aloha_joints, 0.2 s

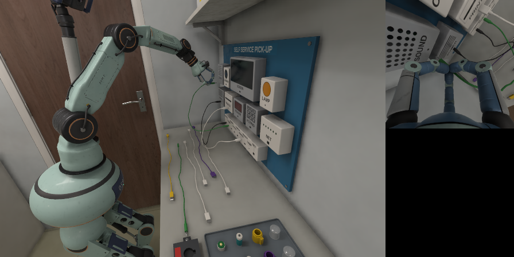R joints -40 29 70 144 -50 57, 588 358 334, 58 -1 -82, -82 2 -58, 4, tips 0 -10 130, 8 3 133, -10 4 132. Torso joints 255. Base. Camera 319 -678 539, 12 90 -42, 98 -17 -9
[-0.692, 0.509, 1.223, 2.516, -0.876, 0.988, 0.02, 0.000, -0.010, 0.130, 0.008, 0.003, 0.133, -0.010, 0.004, 0.132, 0.255, 0.000, 0.000, 0.000]

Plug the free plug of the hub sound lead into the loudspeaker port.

[-0.678, 0.531, 1.184, 2.525, -0.875, 0.966, 0.00, 0.000, -0.010, 0.130, 0.001, 0.000, 0.128, -0.004, 0.002, 0.128, 0.255, 0.000, 0.000, 0.000]
